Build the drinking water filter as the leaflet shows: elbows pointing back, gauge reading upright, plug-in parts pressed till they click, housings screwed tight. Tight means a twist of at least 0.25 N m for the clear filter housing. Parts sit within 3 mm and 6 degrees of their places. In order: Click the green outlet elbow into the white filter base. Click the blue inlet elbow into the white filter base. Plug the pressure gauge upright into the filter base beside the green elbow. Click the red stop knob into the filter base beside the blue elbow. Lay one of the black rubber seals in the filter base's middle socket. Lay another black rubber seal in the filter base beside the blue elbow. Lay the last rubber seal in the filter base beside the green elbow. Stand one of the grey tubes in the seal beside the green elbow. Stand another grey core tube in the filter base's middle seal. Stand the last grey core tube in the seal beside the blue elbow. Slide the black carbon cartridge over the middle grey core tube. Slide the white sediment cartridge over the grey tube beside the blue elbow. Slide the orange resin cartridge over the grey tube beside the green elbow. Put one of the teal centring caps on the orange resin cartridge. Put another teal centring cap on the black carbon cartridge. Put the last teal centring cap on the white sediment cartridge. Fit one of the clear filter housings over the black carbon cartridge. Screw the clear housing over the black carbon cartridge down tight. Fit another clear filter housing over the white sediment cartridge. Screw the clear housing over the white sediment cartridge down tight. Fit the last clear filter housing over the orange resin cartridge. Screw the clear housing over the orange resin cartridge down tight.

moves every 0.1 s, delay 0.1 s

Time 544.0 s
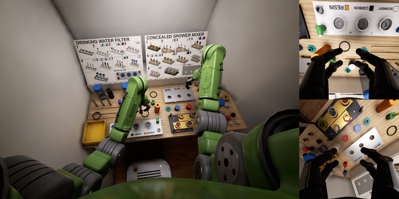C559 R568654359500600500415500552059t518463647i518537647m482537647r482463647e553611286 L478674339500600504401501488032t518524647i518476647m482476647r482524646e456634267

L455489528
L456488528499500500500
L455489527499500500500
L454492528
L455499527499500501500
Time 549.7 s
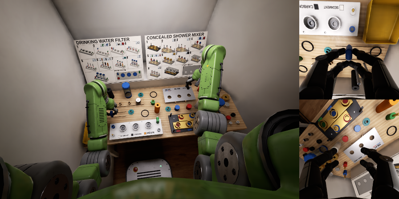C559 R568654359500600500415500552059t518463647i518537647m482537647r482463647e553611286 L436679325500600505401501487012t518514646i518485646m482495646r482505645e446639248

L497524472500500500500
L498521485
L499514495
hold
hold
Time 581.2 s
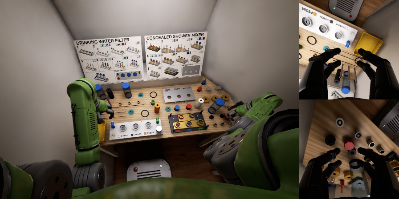C559 R635696336479597516426495432043t518471647i518529647m482529647r482471647e588615280 L435656312500600501412501452042t518529647i518471647m482471647r482530647e446621241

R496513499501500499500
R496515499
R498513499
R499508499e501504501
Re500503501
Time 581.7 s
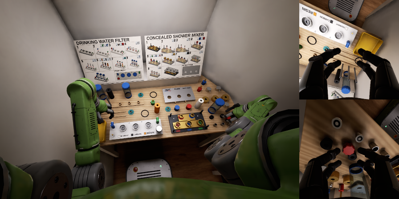C559 R634702336480597516426496432043t518471647i518529647m482529647r482471647e588618281 L435656312500600501412501452042t518529647i518471647m482471647r482530647e446621241

hold
hold
hold
Rt500506500i500494500m500494500r500506500
Rt500512500i500489500m500489500r500511500
Rt500512500i500488500m500488500r500512500
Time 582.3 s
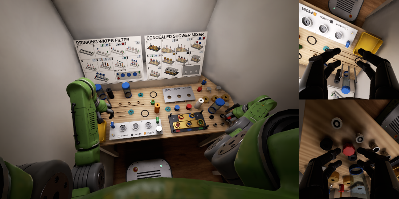C559 R634702336480597516426496432032t518477647i518524647m482524647r482476647e588618281 L435656312500600501412501452042t518529647i518471647m482471647r482530647e446621241

Rt500504499i500495499m500495499r500505499
Rt500506497i500488496m500492497r500508497
Rt500512494i500481492m500486493r500514493
Rt500514494i500480492m500486494r500514494
Rt500516495i500479493m500489496r500512496
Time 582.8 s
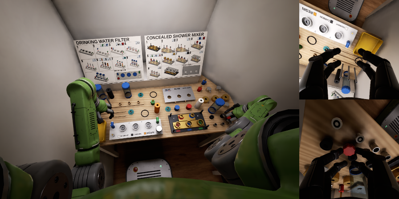C559 R634702336480597516426496432026t518479646i518521646m482507641r482493641e588618281 L435656312500600501412501452042t518529647i518471647m482471647r482530647e446621241

Ri500479493r500506499
Rt500515495
Ri500478492
R499495499
R499488499
R500476499
R500464500
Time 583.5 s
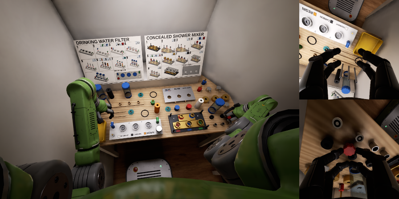C559 R634699336480597516426496432026t518480647i518522647m482507642r482494642e586617280 L435656312500600501412500452042t518529647i518471647m482471647r482530647e446621241

R499454500500499500500 L499499498
R497448500499498500500
R491446502499495500500
R483447505500491501500
R473454510500485501500
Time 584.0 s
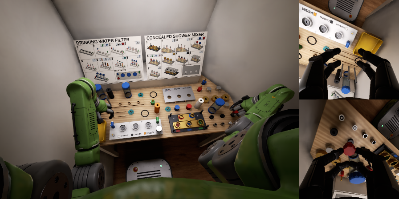C559 R632674337480597515430497429026t518480647i518522647m482507642r482494642e583610279 L435656312500600501412500452042t518529647i518471647m482471647r482530647e446621241

R463464516500479501500
R454477519499475501500
R448490519499473501500
R445500518500472501500
R446504515500471501500
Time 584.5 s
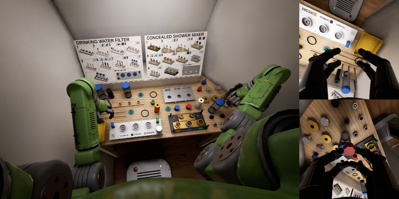C559 R610661345476597506464497407026t518480647i518522647m482507642r482494642e574605283 L435656312500600501412500452042t518529647i518471647m482471647r482530647e447621241

R447505513500471500500
R447505511501472500500
R446505510501473501500
R445506509500473501500
R445507509500472501500
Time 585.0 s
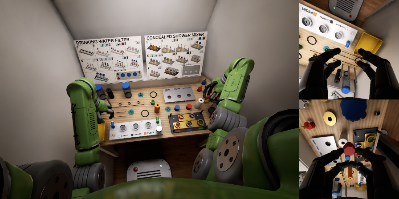C559 R582664352476597494515497401026t518480647i518522647m482507642r482494642e562605286 L436656312500600501412500452042t518529647i518471647m482471647r482530647e447621241

R445508507501472501500
R444508506501473501500
R443506506501473501500
R443505505501473501500
R444506503501473501500
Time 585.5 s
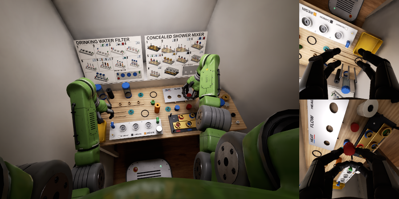C559 R552668356482597483562498421026t518480647i518522647m482507642r482494642e551606290 L436656312500600501412500452042t518529647i518471647m482471647r482530647e447621241

R444507500500473501500 L500500499
R444507499500472501500
R444506498501472501500
R445506496501473501500
R446506494501473501500
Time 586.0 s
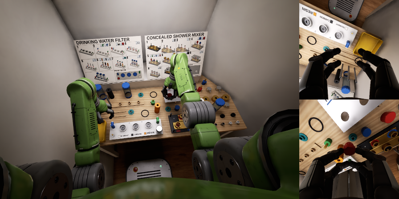C559 R522672355492597476592498462026t518480647i518522647m482507642r482494642e538605294 L436656312500600501412501452042t518529647i518471647m482471647r482530647e447621241

R447506493501472501500
R447506492500472501500
R445506491500472501500
R448505490500473502500
R455505490501476502500
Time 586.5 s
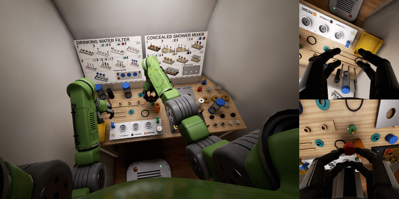C559 R494676351505597474599499513026t518480647i518522647m482507642r482494642e522602298 L436656312500600501412501452042t518529647i518471647m482471647r482530647e447621241

R465503491501482501500
R477502492500488501500
R488501495500493501500
hold
R500499499501499501500
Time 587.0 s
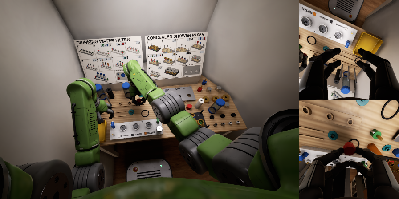C559 R480678348510597476593500538026t518480647i518522647m482507642r482494642e515601299 L436656312500600501412501452042t518529647i518471647m482471647r482530647e447621241

Re501516498
hold
hold
hold
hold
hold
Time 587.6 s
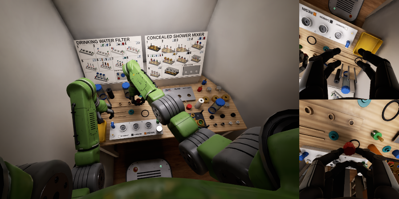C559 R480678348509597477592500538026t518480647i518522647m482507642r482494642e515603298 L436656312500600501412501452042t518529647i518471647m482471647r482530647e447621241

R503499499
Re501512500
hold
R501500498
Re500508501
Re500507501
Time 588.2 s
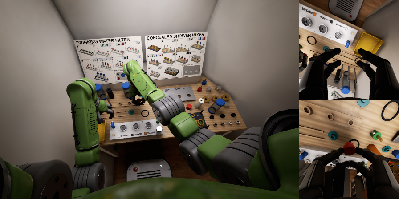C559 R480678348509597477592500538026t518480647i518522647m482507642r482494642e515604298 L436656312500600501412501452042t518529647i518471647m482471647r482530647e447621241

hold
B500500501
B497499508
B491497521
B485495536
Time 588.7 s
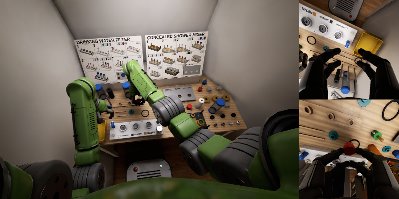C559 R480678347509597476592500538026t518480647i518522647m482507642r482494642e515605296 L436656311500600500412501452042t518529647i518471647m482471647r482530647e447621238

B480492549
B475490560
B472489568
B470488573
B470487574
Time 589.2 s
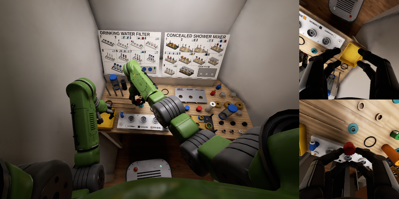C559 R481677348509597477592500538026t518480647i518522647m482507642r482494642e514605296 L436655312500600501412501452042t518529647i518471647m482471647r482530647e448621238

B471488572
B473489568
B476491559
B480492548
B486495535
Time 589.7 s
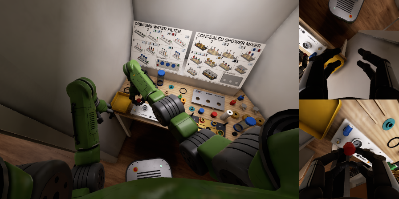C559 R480678348509597477592500538026t518480647i518522647m482507642r482494642e514605298 L436655312500600501412501452042t518529647i518471647m482471647r482530647e447621240

B492497520
hold
hold
hold
hold
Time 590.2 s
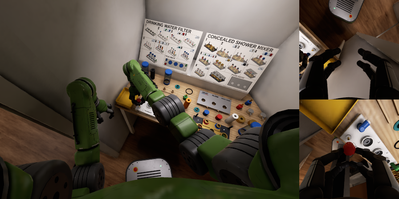C559 R480678348509597477592500538026t518480647i518522647m482507642r482494642e515605298 L436656312500600501412501452042t518529647i518471647m482471647r482530647e447621241

hold
hold
hold
hold
hold
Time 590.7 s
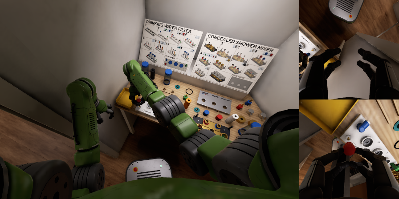C559 R480677348509597477592500538026t518480647i518522647m482507642r482494642e515605298 L436655312500600501412501452042t518529647i518471647m482471647r482530647e447621241

R500504499
R500508497
R500514496
R501519497500500500500
R501518498
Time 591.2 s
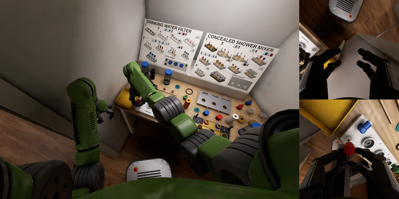C559 R480682347510597476592500538026t518480647i518522647m482507642r482494642e515607298 L436656312500600501412501452042t518529647i518471647m482471647r482530647e447621241

R501513500500500500500
R501507500
hold
hold
hold
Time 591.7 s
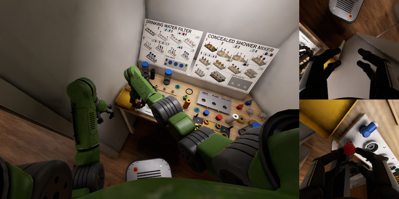C559 R480687347510597476592500538026t518480647i518522647m482507642r482494642e515609298 L436656312500600501412501452042t518529647i518471647m482471647r482530647e447621240

hold
R501501498
R501503497
R501505498
R501506499
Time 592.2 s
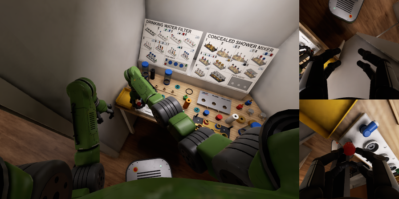C559 R480688346510597476592500538026t518480647i518522647m482507642r482494642e515609298 L436656312500600501412501452042t518529647i518471647m482471647r482530647e447621241

R501505499
R501504499
hold
hold
hold
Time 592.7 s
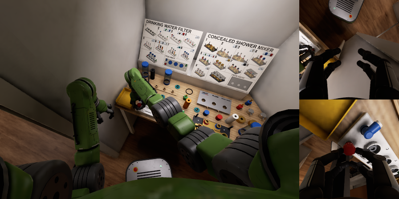C559 R480691347510597476592500538026t518480647i518522647m482507642r482494642e514610298 L436656312500600501412501452042t518529647i518471647m482471647r482530647e447621241

hold
hold
R501503499
R501507499
R501508499
R501507499
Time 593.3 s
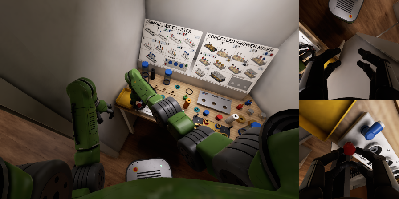C559 R480693347510597476592500538026t518480647i518521646m482507642r482494642e514611299 L436656312500600501412501452042t518529647i518471647m482471647r482530647e447621241

R501506499
hold
hold
R501502499t500513496i500481494m500497499r500502499
R501499499t500510497i500486496m500501501r500498501
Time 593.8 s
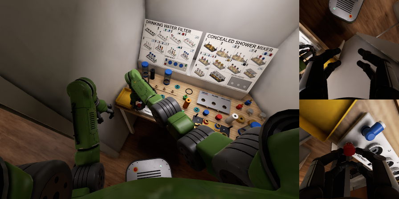C559 R480693347509597477592500538026t518480647i518521646m482507642r482494642e514611299 L436656312500600501412501452042t518529647i518471647m482471647r482530647e447621242

R501497499t500508498i500489497m500504502r500495502
R501496499t501506498i500491498m500506502r500494502
R501495499t501506498i500493498m500506502r500494502
R501494499t500505498i500494498m500506501r500495501
Rm500504501r500496501
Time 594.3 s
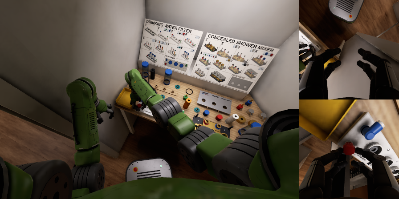C559 R481692346510597476592500538027t519478647i518522647m482513644r482487645e515610298 L436655312500600501412501452042t518529647i518471647m482471647r482530647e447621240

R500496500t500504499i500495499m500503501r500497501
Rm500502501r500497501
Ri500495499m500502501
hold
Ri500495498r500499500
Rt500503499i500496499
Rt500501500i500499500
Rt500499500i500501500
Rt500499500i500501500m500501500r500499500
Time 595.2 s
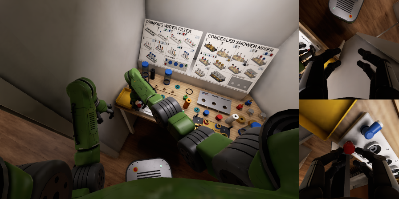C559 R480691346510597476592500538029t518478648i518523648m482517646r482483646e514610298 L436656312500600501412501452042t518529647i518471647m482471647r482530647e447621241

Rt500498500i500502500m500502500r500498500
Rt500497500i500503500m500503500r500497500
Rt500495499i500505499m500507500r500493500
Rt500494499i500505499m500509500r500491500
Rm500508501r500492501
Rt500499500i500501500
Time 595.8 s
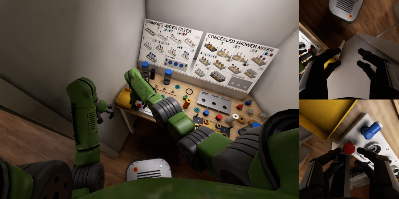C559 R480691347510597476592500538042t518471647i518529647m482525646r482475646e514610298 L436656312500600501412501452042t518529647i518471647m482471647r482530647e447621241

R501498498
R501492498
R502484499500501500500m500501500
R504477501501505500500
R507474502501511500500
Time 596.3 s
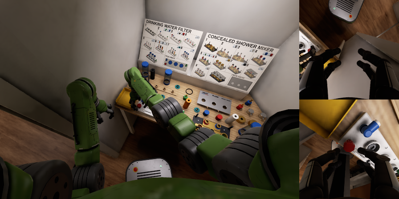C559 R481687346509597476593500537042t518471647i518529647m482528647r482471647e516609297 L436656312500600501412501452042t518529647i518471647m482471647r482530647e447621241

R508479502501515500500
R508486503501518500500
R509492504500519500500
R509495505501519500500
R509498504501519500500
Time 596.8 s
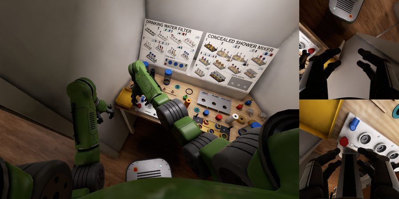C559 R484679349502597477600500508042t518471647i518529647m482529647r482471647e521610296 L436655312500600501412501452042t518529647i518471647m482471647r482530647e447621241

R509499503501519500500
R509499504501519500500
R509500504502519500500
R509500504502519499500
R509500503501519499500
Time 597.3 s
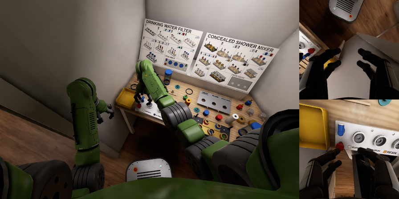C559 R488678352494598480596500473042t518471647i518529647m482529647r482471647e525614294 L436655312500600501412501452042t518529647i518471647m482471647r482530647e447621241

R509500503501519500500
R509501504501519500500
R508500504501519499500
R508500504502519499500
R509500503502519499500
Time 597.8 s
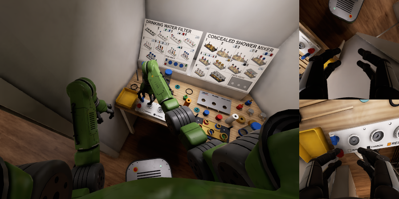C559 R492679355489598485581500441042t518471647i518529647m482529647r482471647e529617291 L436656312500600501412501452042t518529647i518471647m482471647r482530647e447621241

R509500503501519499500
R508500504501519499500
R508501504501519499500
R509500503501519499500
R509500503501519499500
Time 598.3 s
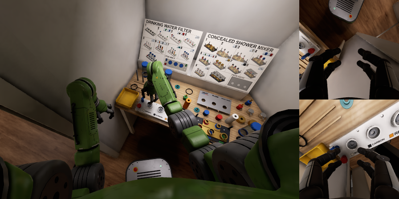C559 R497679357487599491555500416042t518471647i518529647m482529647r482471647e532620289 L436656312500600501412501452042t518529647i518471647m482471647r482530647e447621241

R508501503500519498500
R508501503500519498500
R508500504501519498500
R508500503501519499500
R508500503500519499500
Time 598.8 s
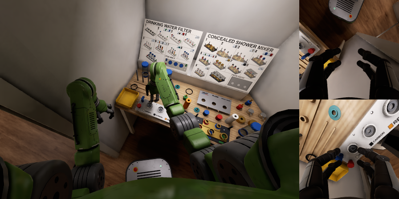C559 R501680360487599497522500403042t518471647i518529647m482529647r482471647e533623287 L436656312500600501412501452042t518529647i518471647m482471647r482530647e447621241

R508500503500519499500
R508500504500519498500
R508501504500519498500
R508500505500519498500
R509500505500519499500
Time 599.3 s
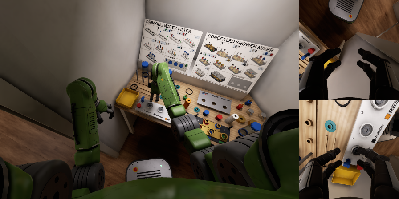C559 R506680362490599501487499401042t518471647i518529647m482529647r482471647e534624287 L436655312500600501412501452042t518529647i518471647m482471647r482530647e447621241

R509500504500519499500
R508501503500519498500
R508500504500519498500
R508499504500519499500
R508500504499519499500
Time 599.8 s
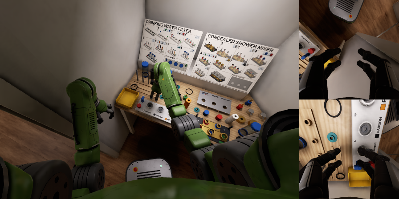C559 R510681365493600504453500412042t518471647i518529647m482529647r482471647e535625288 L436655312500600501412501452042t518529647i518471647m482471647r482530647e447621241

R507500504499519499500
R507500504499519499500
R508500504499519499500
R509500504499519499500
R509500504499519499500
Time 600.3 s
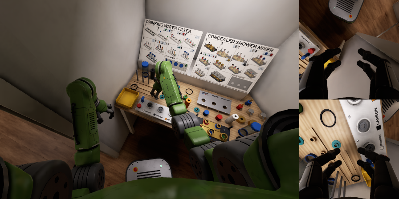C559 R514681368496600504426499433042t518471647i518529647m482529647r482471647e535625290 L436655312500600501412501452042t518529647i518471647m482471647r482530647e447621241

R508501504499519499500
R507500504499519499500
R508500504499519499500
R508500504499519499500
R508500504499519499500
